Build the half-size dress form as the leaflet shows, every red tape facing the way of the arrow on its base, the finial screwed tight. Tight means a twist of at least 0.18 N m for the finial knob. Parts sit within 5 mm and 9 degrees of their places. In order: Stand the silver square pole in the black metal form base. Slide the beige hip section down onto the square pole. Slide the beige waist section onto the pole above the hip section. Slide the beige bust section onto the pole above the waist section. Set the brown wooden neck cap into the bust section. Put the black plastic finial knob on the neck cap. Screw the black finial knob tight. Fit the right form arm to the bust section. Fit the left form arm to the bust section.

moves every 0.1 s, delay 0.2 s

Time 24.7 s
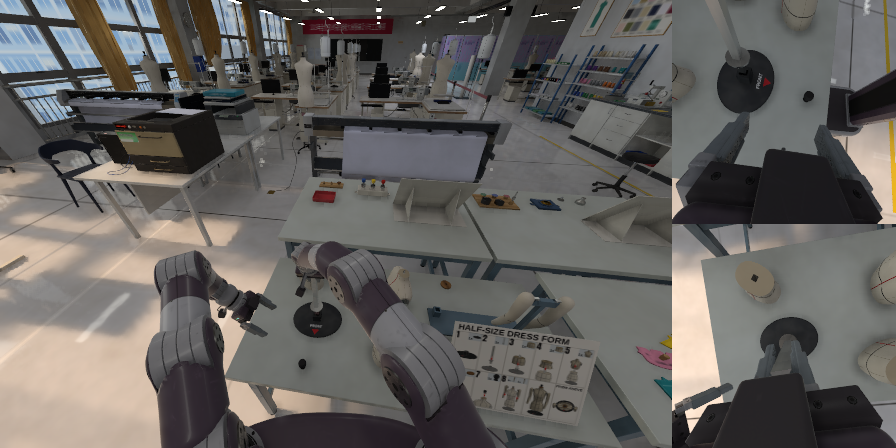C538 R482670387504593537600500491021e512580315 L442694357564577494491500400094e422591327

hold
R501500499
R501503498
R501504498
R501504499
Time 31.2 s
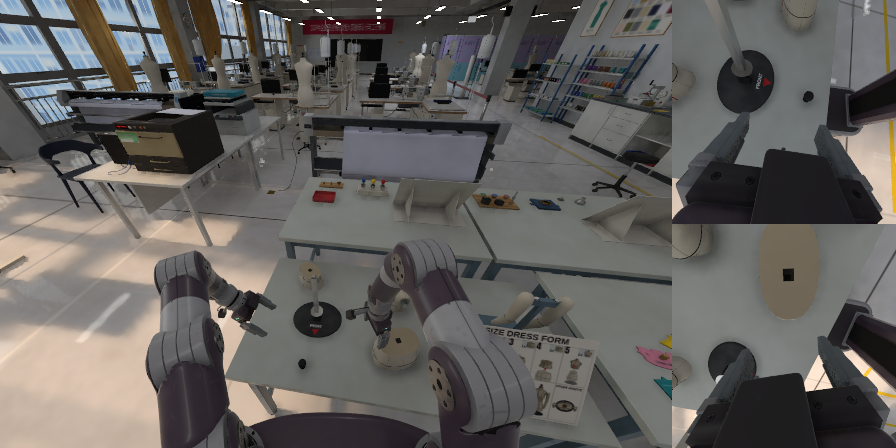C538 R537691345502600501531501405091e540570315 L441694358564577494491500400094e421592327

R511507497500506501500
R508504498500505500500
R504501499
hold
hold
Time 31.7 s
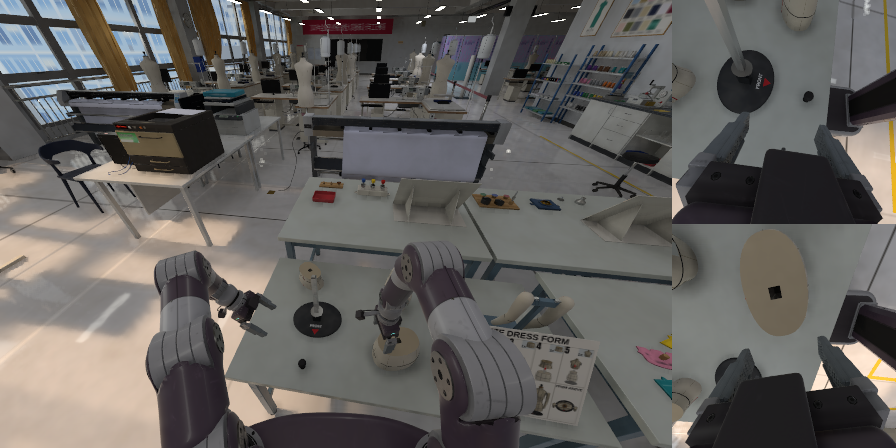C538 R543696344500600500519500402091e545574318 L441694358564577494491500400094e421592327

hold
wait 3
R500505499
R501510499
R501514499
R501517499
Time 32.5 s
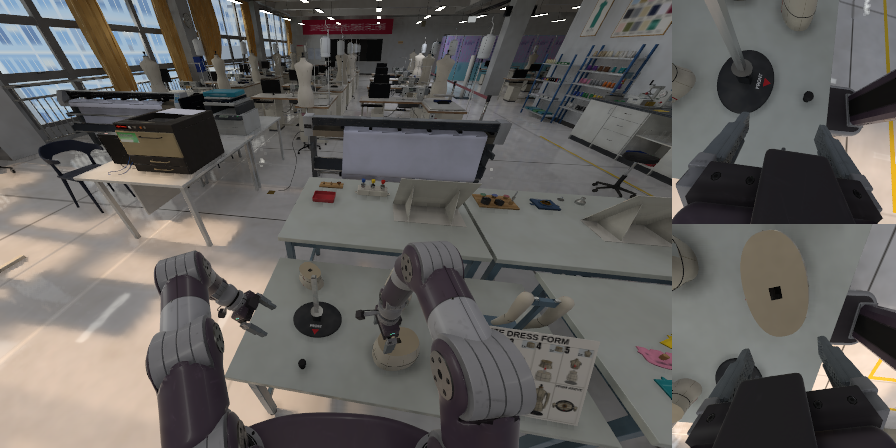C538 R543697344500600500519500402091e545574318 L441694358564577494491500400094e421592327

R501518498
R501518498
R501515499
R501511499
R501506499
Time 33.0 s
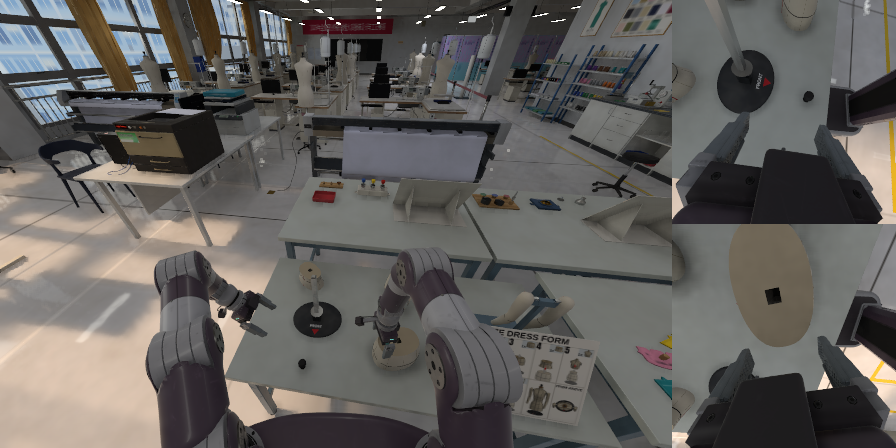C538 R543706344500600500519500402091e545583322 L441694358564577494491500400094e421592327

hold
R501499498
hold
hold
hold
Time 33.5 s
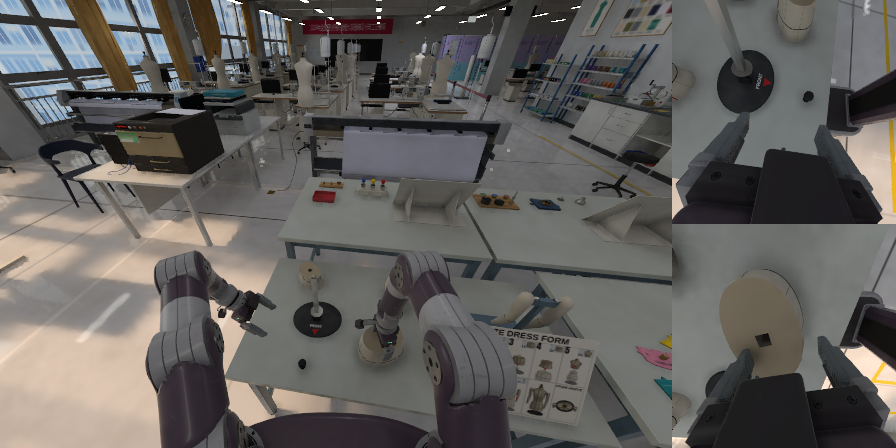C538 R543709344500600500519500402091e545585323 L441694358564577494491500400094e421592327

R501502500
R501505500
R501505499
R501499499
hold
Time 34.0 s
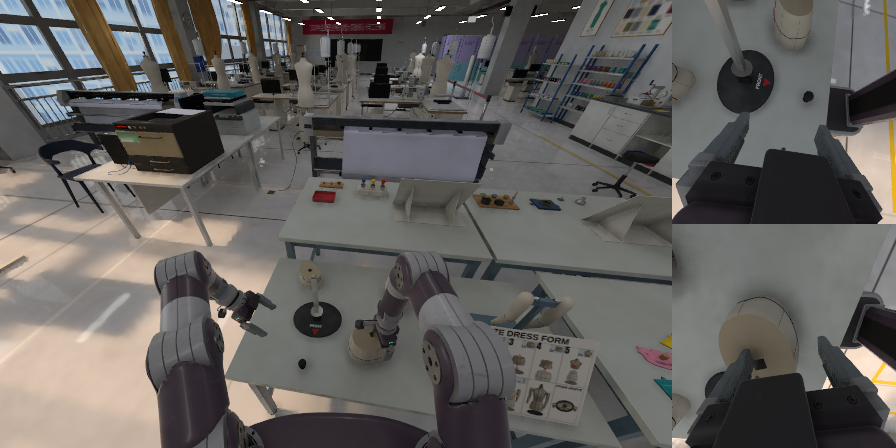C538 R543711344500600500519500402091e545586324 L441694358564577494491500400094e421592327

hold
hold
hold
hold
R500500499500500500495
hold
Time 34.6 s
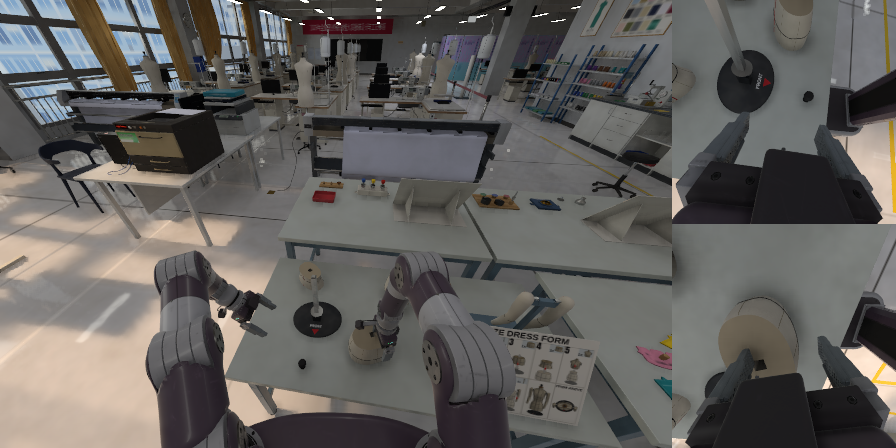C538 R543710344500600500519500402091e545586323 L441694358564577494491500400094e421592327

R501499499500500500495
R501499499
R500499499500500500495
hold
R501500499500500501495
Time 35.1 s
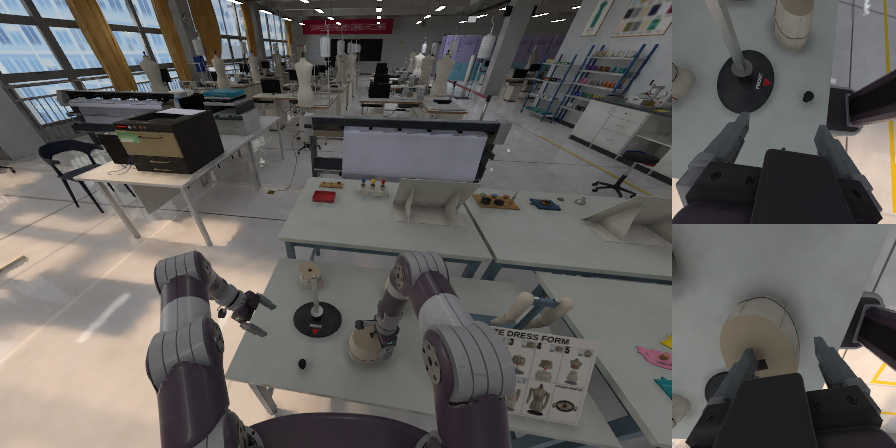C538 R543710344500600500519500402077e545586323 L441694358564577494491500400094e421592327

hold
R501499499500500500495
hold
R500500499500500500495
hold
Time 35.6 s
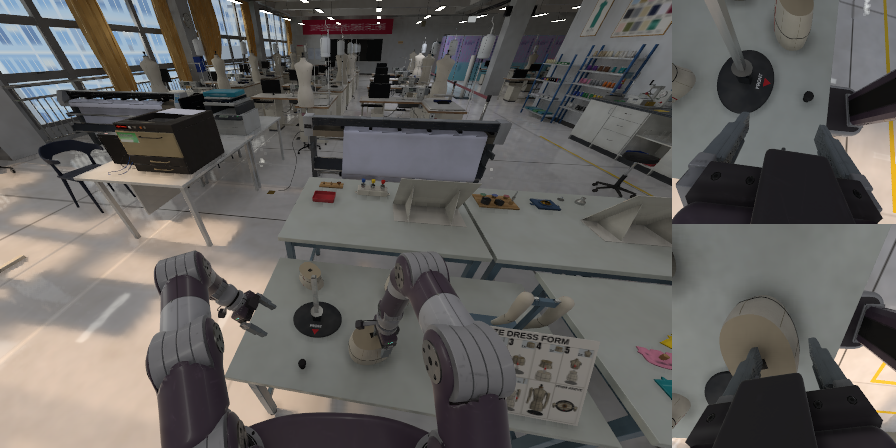C538 R543710344500600500519500402067e545586323 L441694358564577494491500400094e421592327

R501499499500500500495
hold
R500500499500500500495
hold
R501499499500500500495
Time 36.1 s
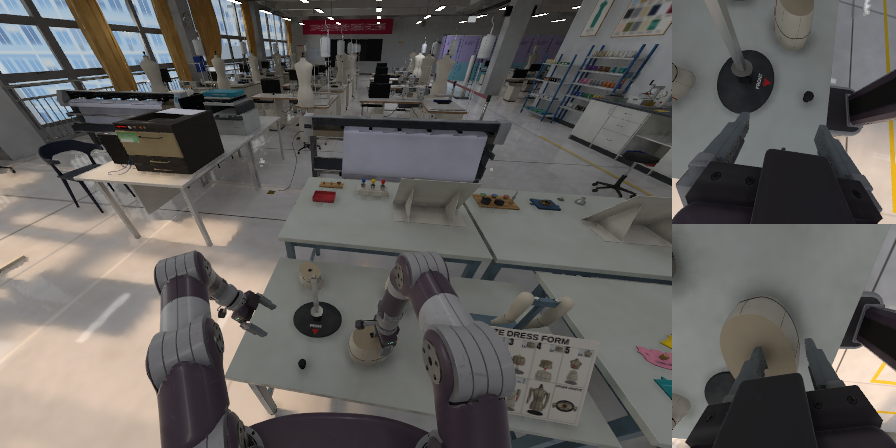C538 R543711344500600500519500402052e545586323 L441694358564577494491500400094e421592327

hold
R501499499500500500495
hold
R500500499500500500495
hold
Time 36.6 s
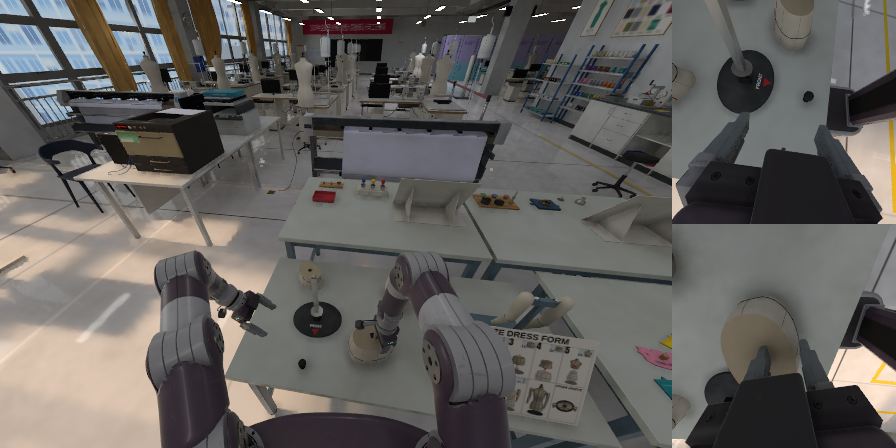C538 R543710344500600500519500402042e545586323 L441694358564577494491500400094e421592327

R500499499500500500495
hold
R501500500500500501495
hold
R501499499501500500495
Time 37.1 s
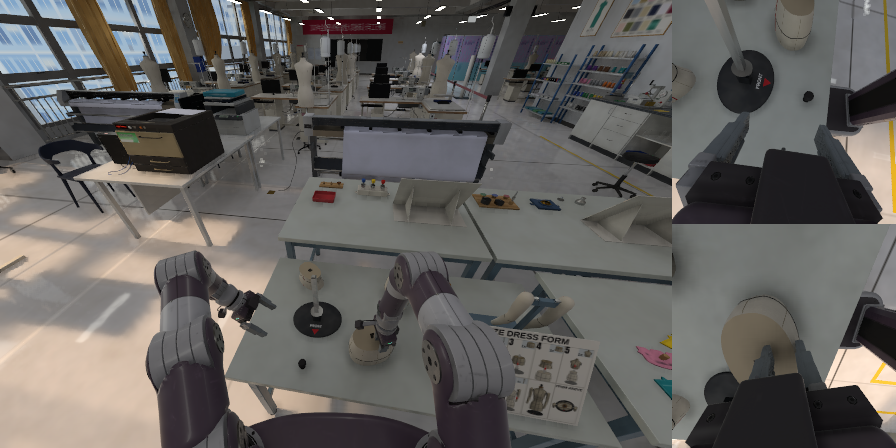C538 R543711344500600500519500402027e545586323 L441694358564577494491500400094e421592327

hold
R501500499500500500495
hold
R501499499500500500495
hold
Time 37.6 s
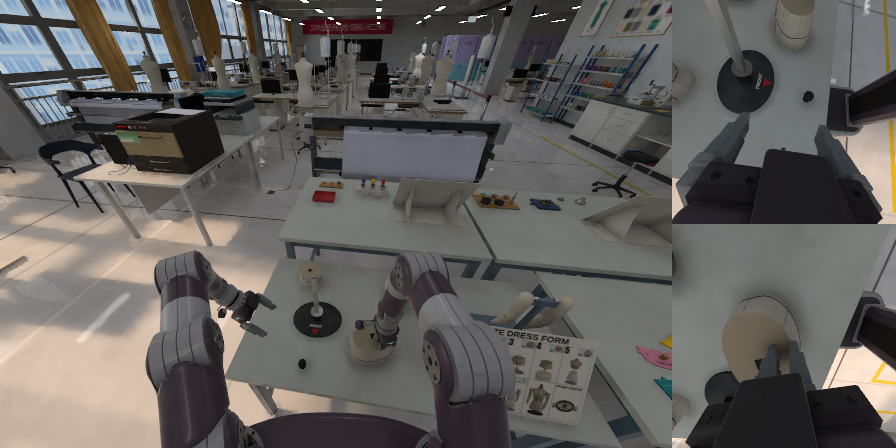C538 R543711344500600500519500402017e545586323 L441694358564577494491500400094e421592327

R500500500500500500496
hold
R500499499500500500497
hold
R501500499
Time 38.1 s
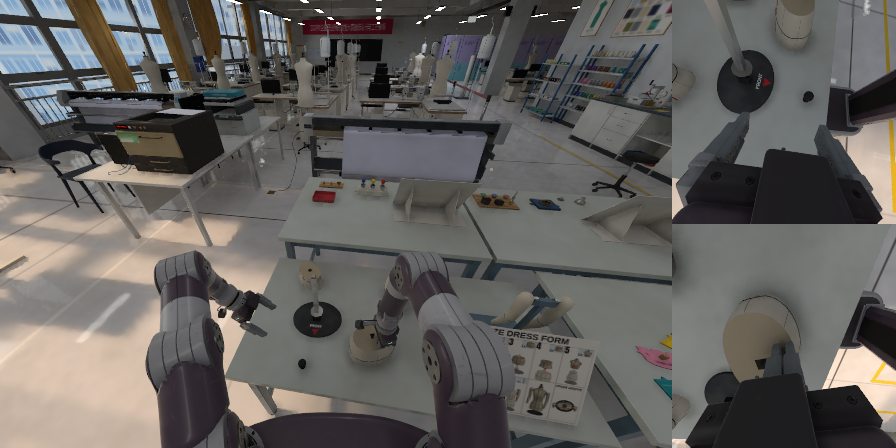C538 R543710345500600500519500402000e545586324 L441694358564577494491500400094e421592327

hold
hold
R501495499501500500516
R501491499501500500536
R500492499
R498495500500500500514
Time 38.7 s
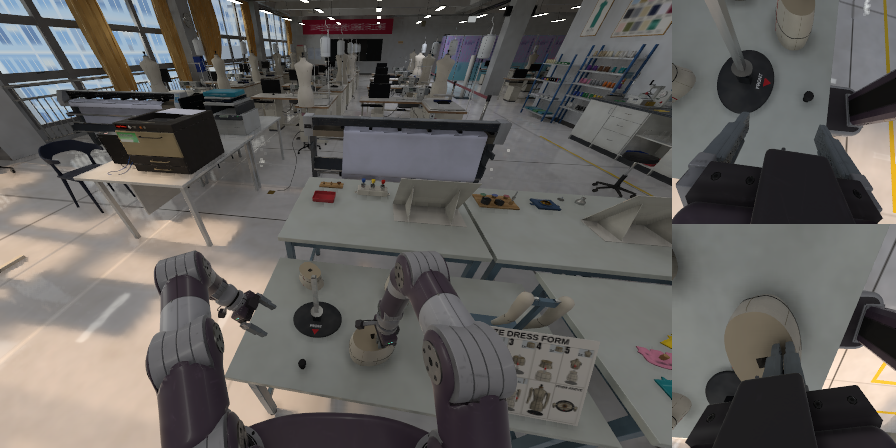C538 R543709344500600500519500402022e545586323 L441694358564577494491500400094e421592327

R495497501
R491499501500500500514
R486499501
R482499502500500500514
R478499503
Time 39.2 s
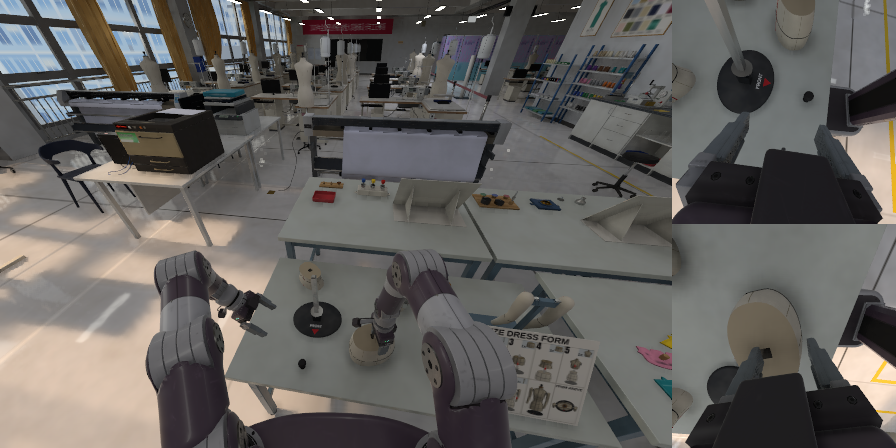C538 R540708345500600500519500402063e543584322 L441694358564577494491500400094e421592327

R475499504500500501512
R472499505
R472500505500500500504
R478500503
R485499502
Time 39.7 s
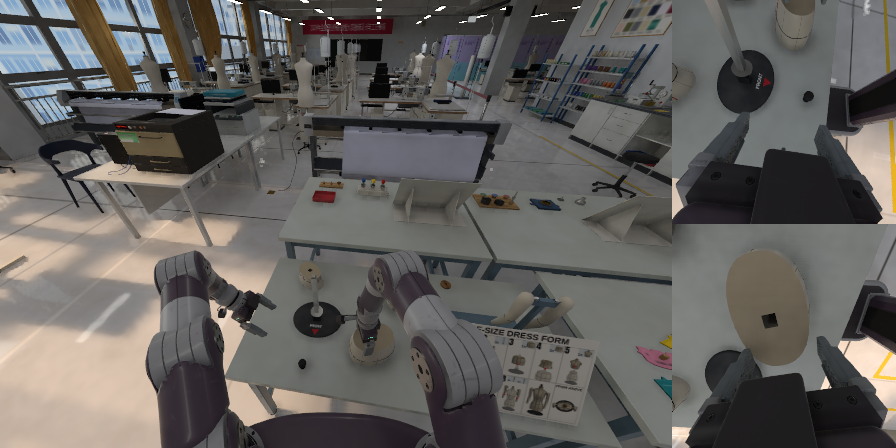C538 R526707347500600500518500402093e534585322 L441694358564577494491500400094e421592327

R493499500
hold
hold
hold
hold
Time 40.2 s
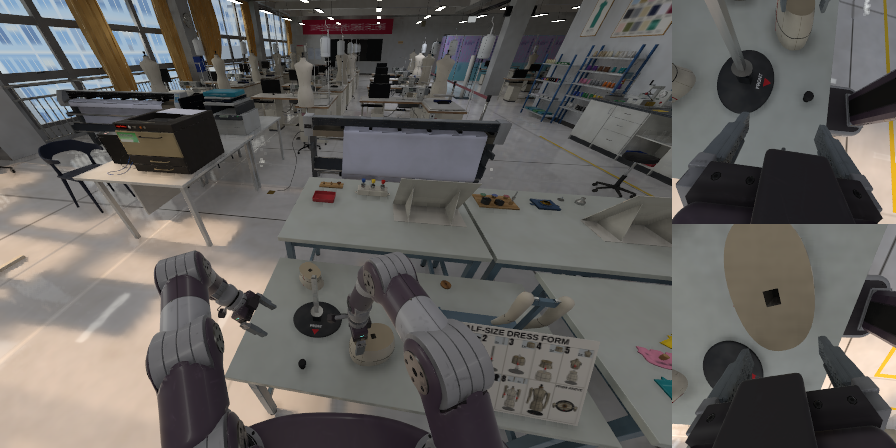C538 R520708348500600500519500402093e529586321 L442694358564577494491500400094e421591327

R501501500
R502504500
R502505500
R502505499
R502505499
R501505500
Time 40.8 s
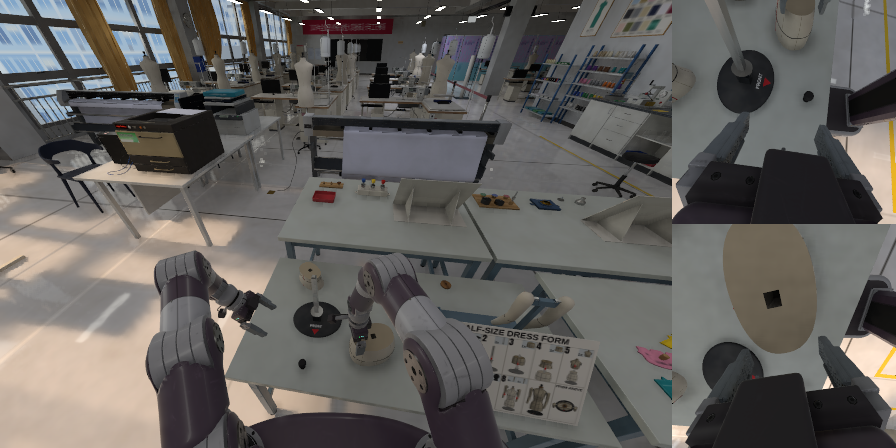C538 R521709348500600500519500402093e529588322 L442694358564577494491500400094e421592327

R501504500
R502504500
R502505499
R502505500
R502504500
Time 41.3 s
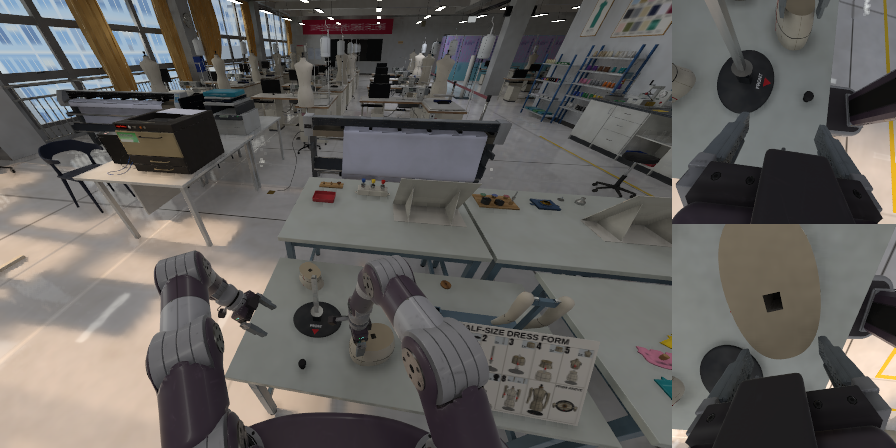C538 R521712349500600500519500402093e529590323 L442694358564577494491500400094e421592327

R501502499
hold
hold
R501499500501500500495
hold
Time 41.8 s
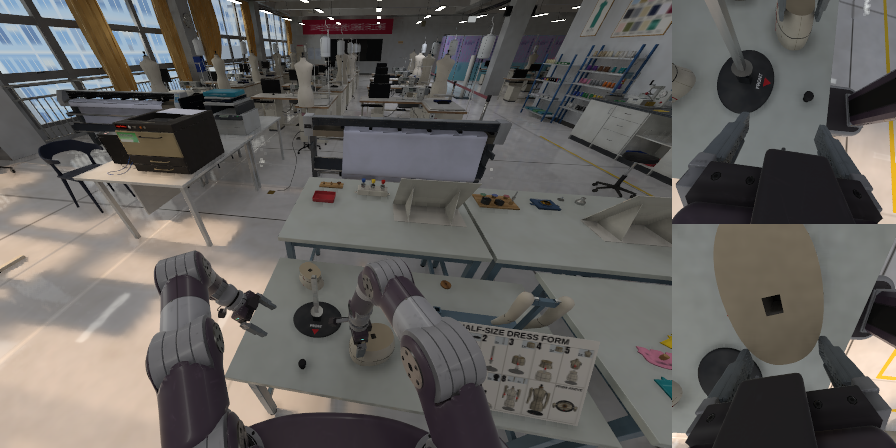C538 R522714349500600500519500402093e529592324 L442694358564577494491500400094e421592327

R501500500500500501495
R501500499
R501500499500500500495
hold
R501500499500500500495
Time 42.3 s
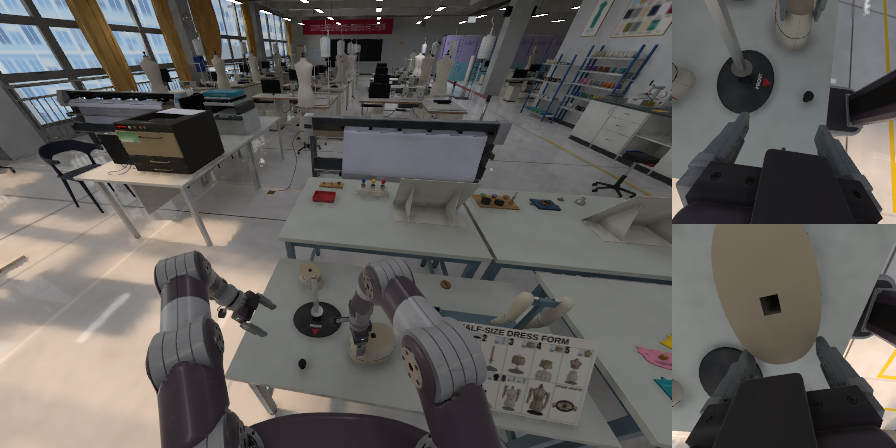C538 R522714349499600500518500402086e530592324 L442694358564577494491500400094e421592327

hold
hold
R501500498500498500500
R501500497500496500500
R500500495500494500500
R500500494500492500500
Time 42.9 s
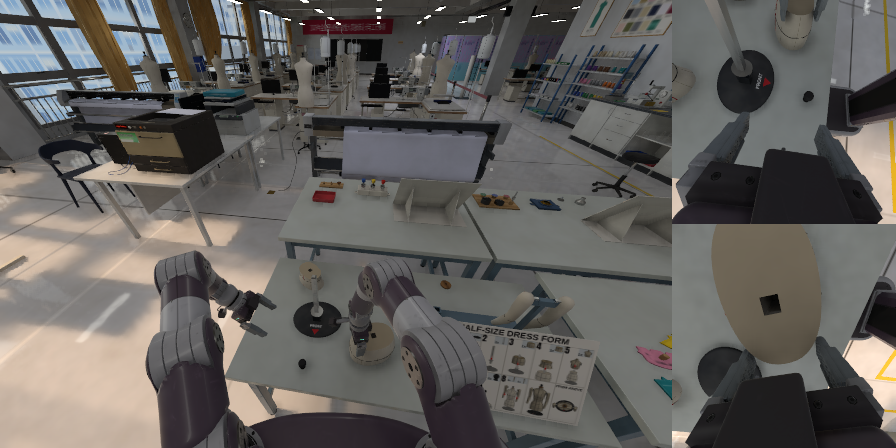C538 R522714349500600500520500402086e530592324 L442694358564577494491500400094e421592327

R501500492500490500505
R501500491500489500500
R502500491500488501505
R502500490500486501500
R502500490501486500505
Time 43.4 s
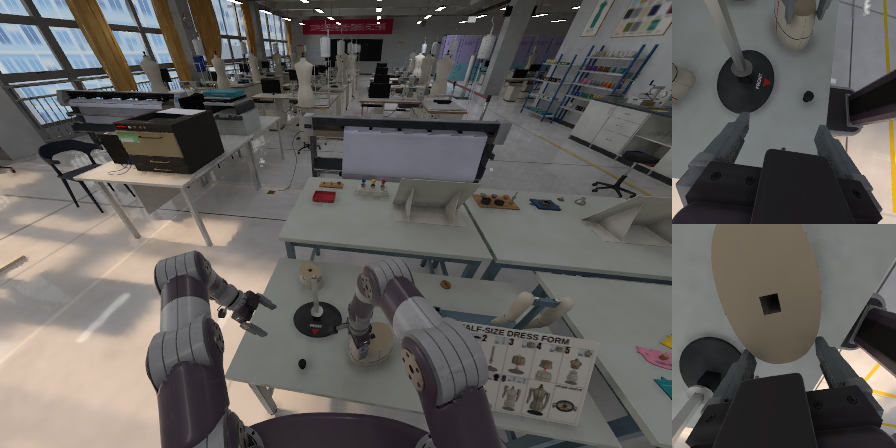C538 R522714345500600500537500407085e529591323 L442694358564577494491500400094e421592327

R502500491501487500500
R503500492500487500505
R503501492500487500505
R503501491500486500505
R504501491500486500505
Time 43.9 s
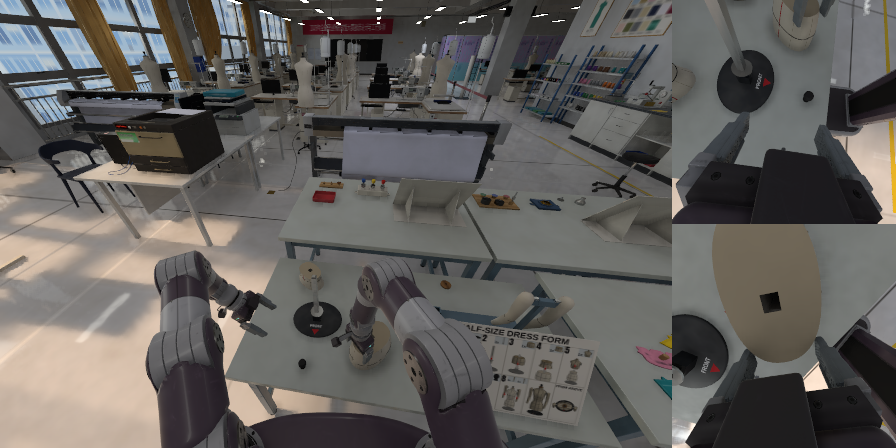C538 R522714341500600501560500420083e529590321 L442694358564577494491500400094e421592327

R504501492499487500505
R505501492499487500505
R505501491500487500505
R505501492500486500505
R505501493499487500500
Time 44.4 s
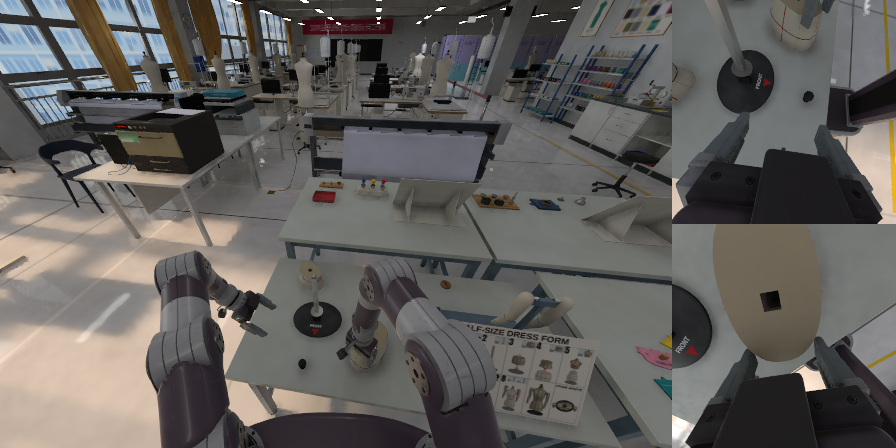C538 R524714337500600501578500438081e529589321 L442694358564577494491500400094e421592327

R506502493499487500505
R506502494500487500505
R506502494500486500505
R506501494499486500505
R506501494499487500505
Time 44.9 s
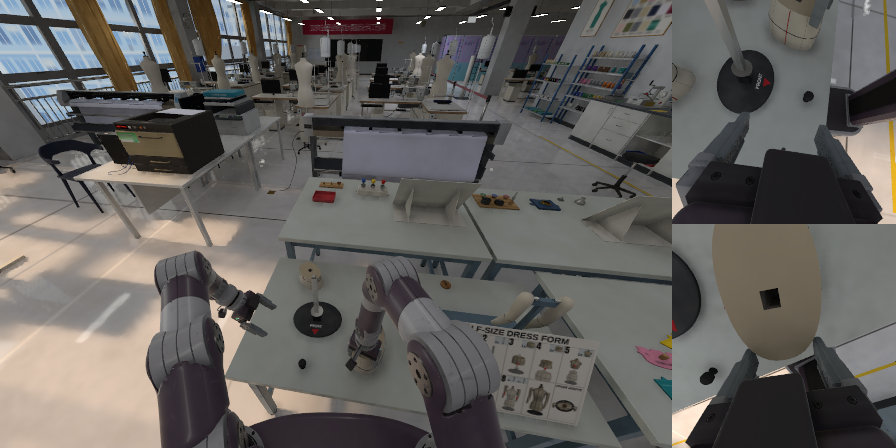C538 R526714334500600501592500460079e530588320 L442694358564577494491500400094e421592327

R506501495500487500505e505502497 Le500501501
R506501496500486500505e506503494 Le500501501
R506502496500487500505
R506502496500487500505e505503497 Le500500501
R507502497499486500505e506503497
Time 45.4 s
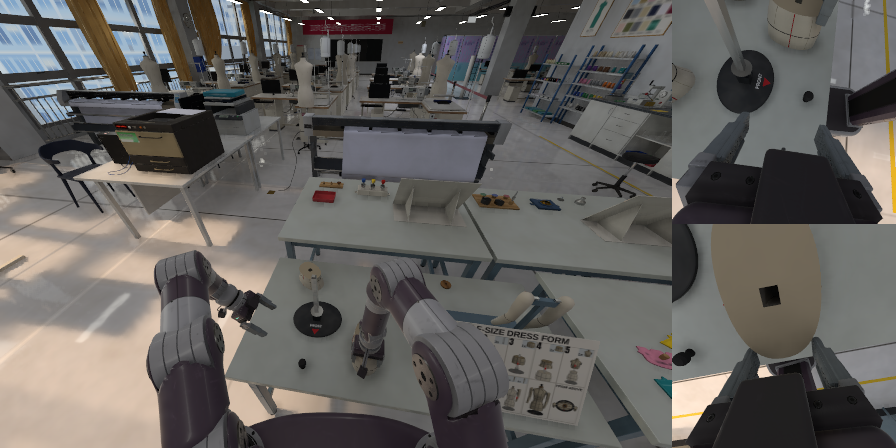C538 R529713332500600501599500485074e533587319 L442694358564577494491500400094e421591327

R507501498499486500500
R507501498499487500500
R506501498499487500500
R506501498500487500500e505502498 Le500501501
R506501499500486500490
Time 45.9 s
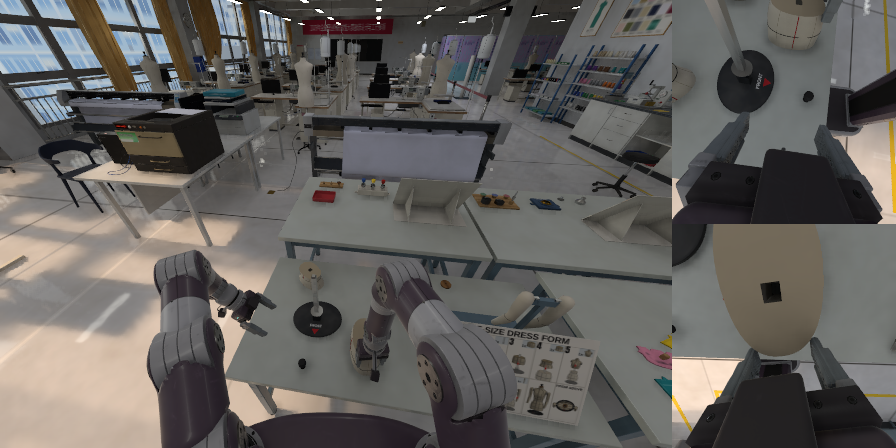C538 R532713331500600500599500511071e535587318 L441693358564577494491500400094e421591327

R506500500500487500500e506502495 Le500501501
R501499499500501500510e500500500 Le500501500
R498499499
hold
hold
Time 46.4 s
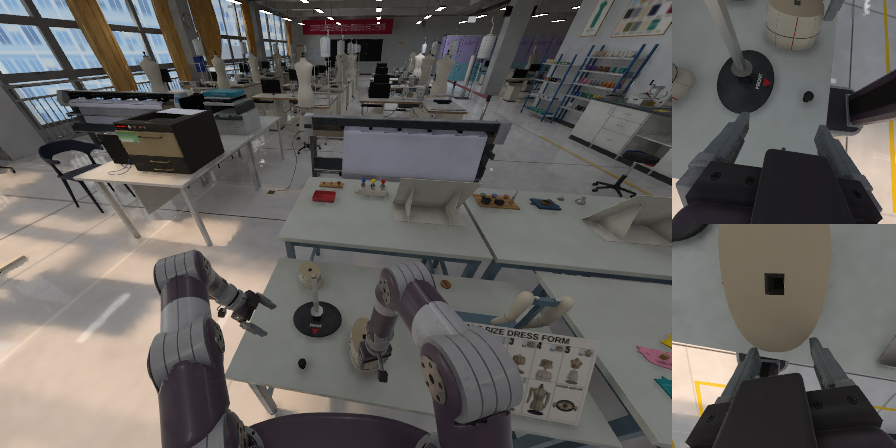C538 R533713330500600500597500523070e537587317 L441693358564577494491500400094e421591327

hold
R500499499500501500523
R499499499500502500500
R498499499500504500500e499501495 Le500501501
R497498499500506500500
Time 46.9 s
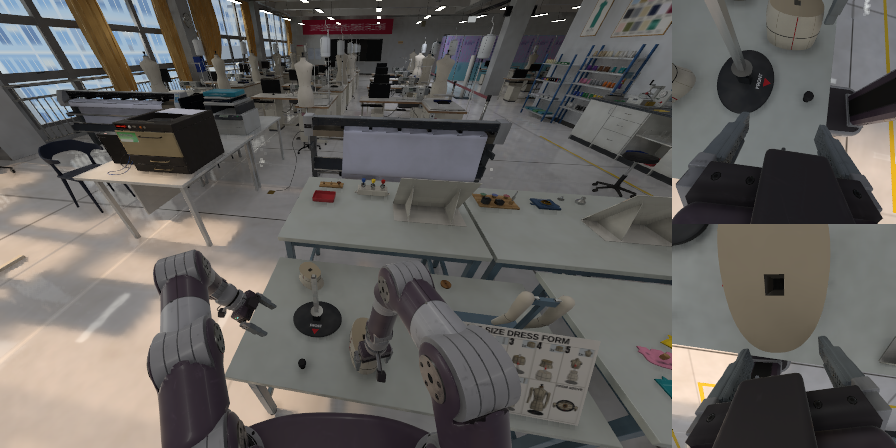C538 R533713330500600500598500522093e536587318 L441693358564577494491500400094e421591327

R497498499500507500500
R498499500500507500500
R499499501500507501500
R499499502500507501500
R500499506500505500500
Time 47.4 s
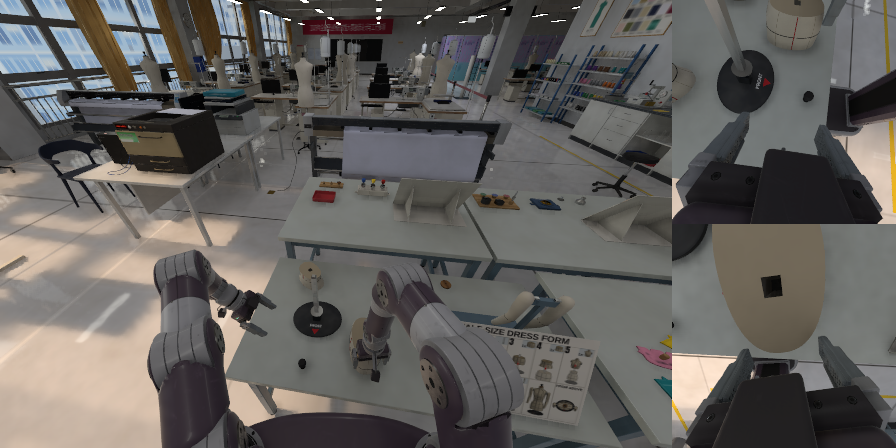C538 R532713330500600500599500510093e535588316 L441693358564577494491500400094e421591327

R500499511
R500499512
R501499509
R501499505
hold
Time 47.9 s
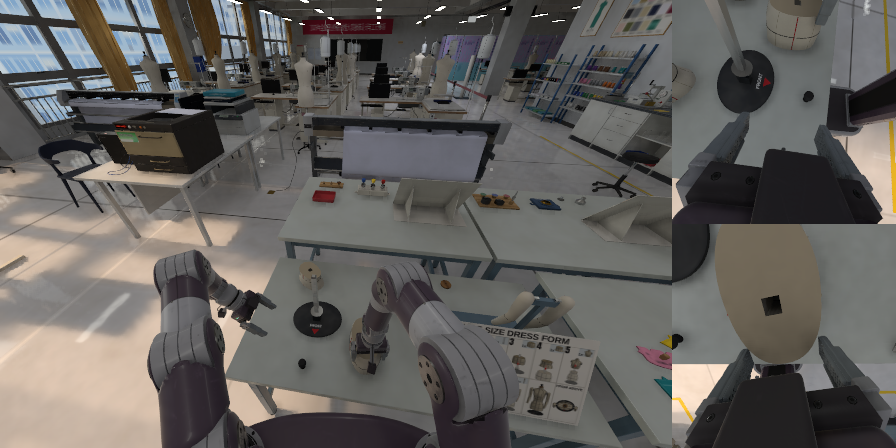C538 R531713335500600500600500504093e535588317 L441693358564577494491500400094e421591327

hold
hold
R501499499501500500492
hold
R501500499500500500492
hold
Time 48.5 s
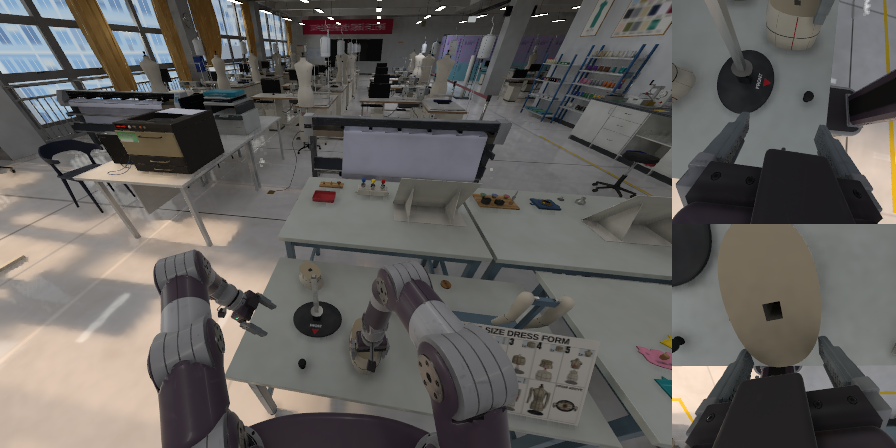C538 R531713336500600500600500504090e536588318 L441693358564577494491500400094e421591327

R501500499500500500492
hold
hold
R501500499500499500500
R502500499500497500500
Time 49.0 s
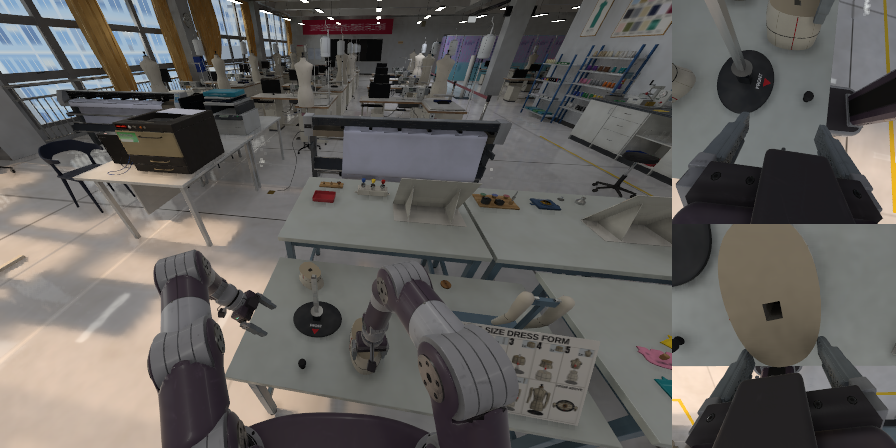C538 R531713336500600500600500504090e536588318 L441693358564577494491500400094e421591327

R503500499500494500500
R505500500500492500500
R506500500500490500500
R506500500500488500500
R507500500500487500500
